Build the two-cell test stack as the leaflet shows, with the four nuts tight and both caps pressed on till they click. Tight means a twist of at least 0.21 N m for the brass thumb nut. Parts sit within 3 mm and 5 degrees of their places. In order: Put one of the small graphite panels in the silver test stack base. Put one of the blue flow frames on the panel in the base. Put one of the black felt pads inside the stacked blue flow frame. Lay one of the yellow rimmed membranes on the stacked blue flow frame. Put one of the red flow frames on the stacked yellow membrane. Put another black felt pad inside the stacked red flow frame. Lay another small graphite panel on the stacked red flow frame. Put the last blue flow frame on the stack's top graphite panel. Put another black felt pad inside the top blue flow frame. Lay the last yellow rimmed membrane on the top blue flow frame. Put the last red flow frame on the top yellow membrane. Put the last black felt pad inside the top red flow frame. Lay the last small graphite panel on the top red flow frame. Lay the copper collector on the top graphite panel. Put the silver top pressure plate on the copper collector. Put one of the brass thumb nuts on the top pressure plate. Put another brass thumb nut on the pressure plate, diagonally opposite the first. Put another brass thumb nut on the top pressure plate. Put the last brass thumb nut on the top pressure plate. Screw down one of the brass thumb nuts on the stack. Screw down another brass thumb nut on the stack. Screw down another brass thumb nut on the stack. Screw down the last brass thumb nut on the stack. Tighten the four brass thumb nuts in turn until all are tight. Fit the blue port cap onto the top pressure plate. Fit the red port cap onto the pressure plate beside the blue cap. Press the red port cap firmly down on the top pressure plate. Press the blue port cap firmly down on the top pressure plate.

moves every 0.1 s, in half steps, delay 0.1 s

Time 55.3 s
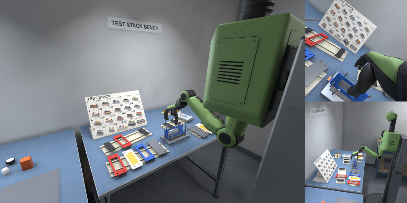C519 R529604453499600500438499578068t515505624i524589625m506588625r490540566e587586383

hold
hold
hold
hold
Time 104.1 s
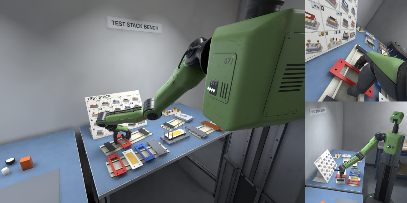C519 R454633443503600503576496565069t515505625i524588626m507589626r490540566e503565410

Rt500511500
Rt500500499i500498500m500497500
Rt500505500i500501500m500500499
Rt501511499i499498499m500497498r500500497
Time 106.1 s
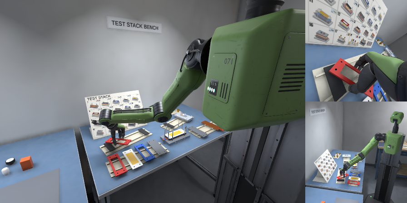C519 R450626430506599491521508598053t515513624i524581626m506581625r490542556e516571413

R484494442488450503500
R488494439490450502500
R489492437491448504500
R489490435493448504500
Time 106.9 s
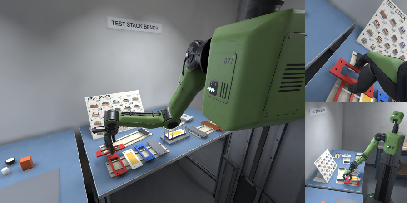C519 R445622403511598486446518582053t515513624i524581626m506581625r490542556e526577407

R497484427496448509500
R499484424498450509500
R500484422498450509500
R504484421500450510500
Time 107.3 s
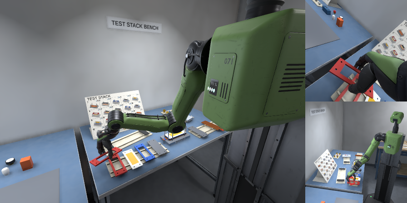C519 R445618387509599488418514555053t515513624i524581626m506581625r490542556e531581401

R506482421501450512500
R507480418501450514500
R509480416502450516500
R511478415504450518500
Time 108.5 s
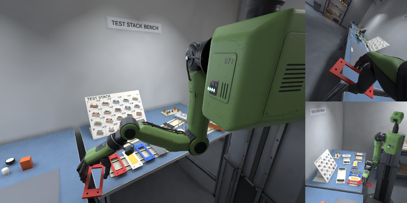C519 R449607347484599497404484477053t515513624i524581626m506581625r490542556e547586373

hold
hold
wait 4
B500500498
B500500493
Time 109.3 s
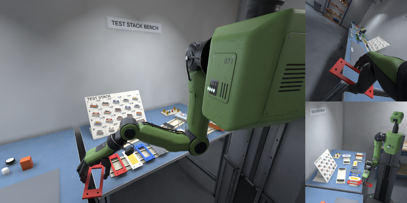C519 R449607347485599496404484477053t515513624i524581626m506581625r490542556e547586372

B500500485
B500500476
B500500468
B500500460
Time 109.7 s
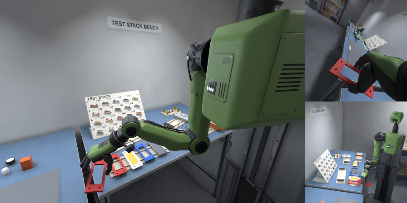C519 R450607355485599497403484483053t515513624i524581626m506581625r490542556e549586374

B500500453
B500500447
R502500501 B500500441
B500500436
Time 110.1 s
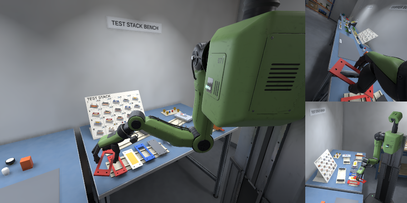C519 R455607374484599500401484499053t515513624i524581626m506581625r490542556e556586377

B500500431
R500498500 B500500426
B500500423
B500500420
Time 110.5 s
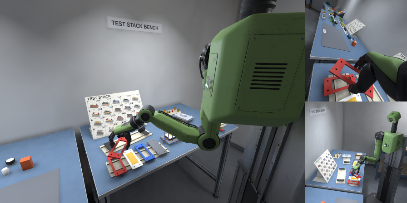C519 R466607399485599503403484520053t515513624i524581626m506581625r490542556e565586380

B500500418
B500500416
B500500416
B500500417
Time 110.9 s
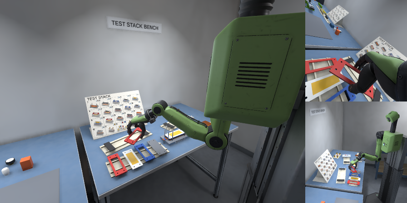C519 R485607424486599507411484544053t515513624i524581626m506581625r490542556e576586381

B500500419
B500500421
B500500423
B500500427
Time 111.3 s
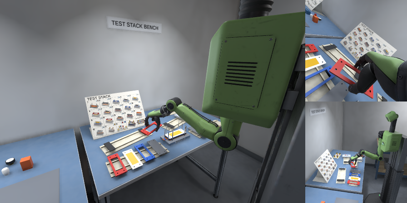C519 R508607442488599510425484564053t515513624i524581626m506581625r490542556e586586379

B500500431
B500500436
B500500442
B500500448
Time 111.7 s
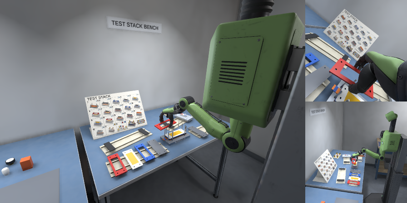C519 R530607453490599512438484577053t515513624i524581626m506581625r490542556e594586375

B500500455
B500500463
Rt500515498i499493499r500501500 B500500471
R498500500 B500500478
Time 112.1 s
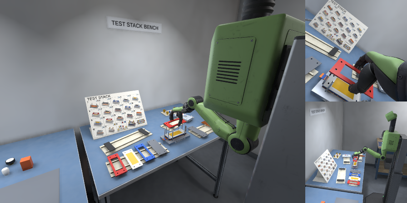C519 R544607457492599513448484584053t515513624i524581626m506581625r490543556e599586372

B500500486
R498500500 B500500494
hold
hold
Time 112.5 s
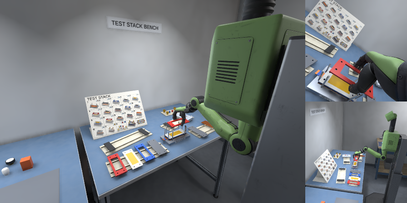C519 R547607458492599514450484585053t515513624i523581625m506581625r490543556e599586372

R496504499
R489508498500498500500
R483512498500496500500
R479514499
R485516499498498500500
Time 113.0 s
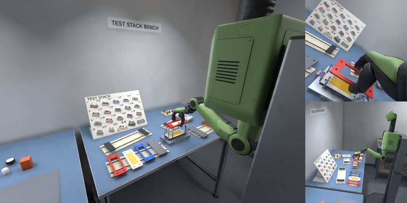C519 R544609457491599513448484584053t515513624i523581625m506581625r490543556e597586371

R492514500
R498508499
R500506498
R503504495
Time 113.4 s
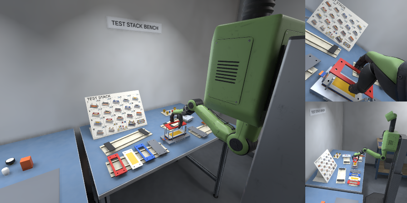C519 R543611457491599512448485584053t515513624i523581625m506581625r490543556e596586371

R504504493
R503504497498500499500
R500506500493500496500
R499506502493500496500
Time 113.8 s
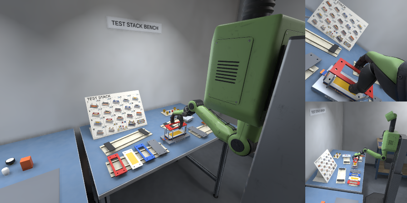C519 R543612457492599511448486584053t515513624i523581625m506581626r490543556e596586371

R497502505
hold
R498500500500500500500
hold
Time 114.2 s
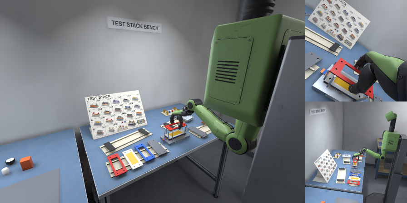C519 R543613457493599508447489584053t515513624i523581625m506581626r490543556e596586372

hold
R500504500505500503500
R501508498509500504500
R501508498507500503500
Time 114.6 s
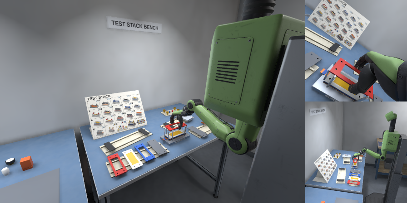C519 R543614457492599511448487584053t515512624i523580625m506580626r490543556e597586370

R501506498
R500508498
R500512500498500499500
R499512502488500495500
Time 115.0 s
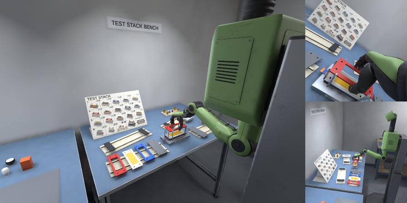C519 R543616457492599512448485584053t515512624i523581625m506580626r490543556e597586370

R497512505483500490500
R499520502486500491500
R500528502493500496500
R500534500
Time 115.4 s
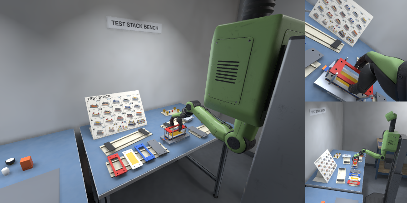C519 R543620457497600502447496585053t515512624i523581625m506581626r490543556e595586374

R500534498
R500528498
R500518500
hold
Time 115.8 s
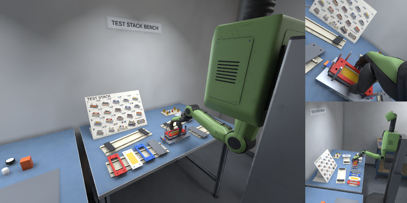C519 R543626457497600502447497585053t515512624i523581625m506581626r490543556e596586374

hold
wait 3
R500500502
hold
hold
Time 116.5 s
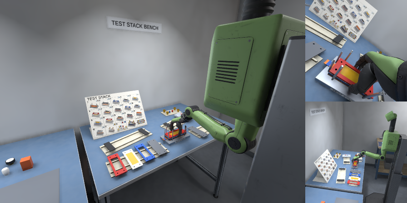C519 R543627457497600502447497585054t515512624i523581625m506581626r490543556e596586374

hold
Rt500508500i500497500m500496500
Rt501500500i500499500m500499500
Rt500499500i500502500m500502500
Rt500498500i500503500m500503500
Rt500497500i500504500m500504500
Rt500494500i500506500m500507500r500499502
Rm500505500r500498506
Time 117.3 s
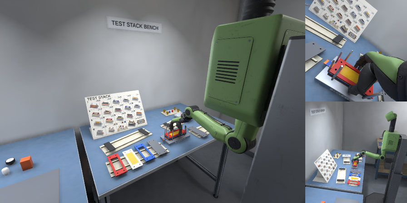C519 R543627457497600502447497585063t515508624i523585625m506585626r490543556e596586374

Rt500497500r500497507
Rr500498507
hold
R500494500r500500503
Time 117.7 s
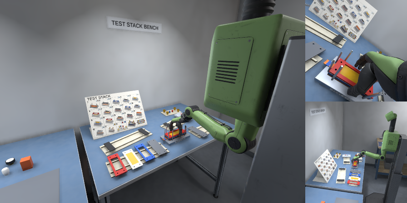C519 R543627457497600502447497585069t515505624i523588625m506588626r490540564e596586374

R500482500
R500458500
R500428500
R500418500
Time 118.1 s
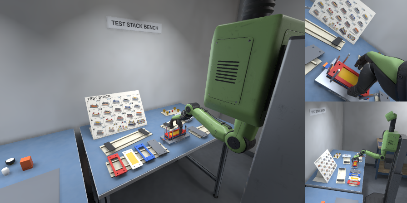C519 R543618457497600502447496585069t515505624i523588625m506588626r490540566e595586375

R500434500
R500460500
R498484500
hold
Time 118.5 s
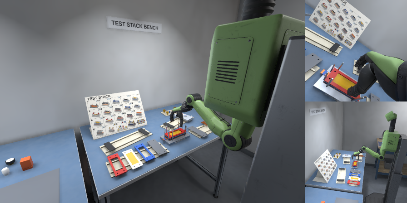C519 R543608457497600502447496585069t515505624i523588625m506588626r490540566e593586377

R500500498500500500500
hold
hold
B500500502
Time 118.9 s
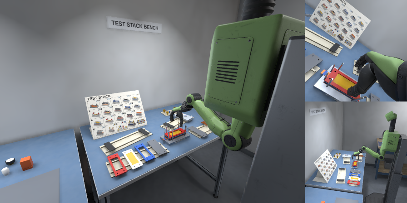C519 R543608457497600502447496585069t515505624i523588625m506588626r490540566e593586377

R498502500 B500500511
B500500524
B500500537
B500500548
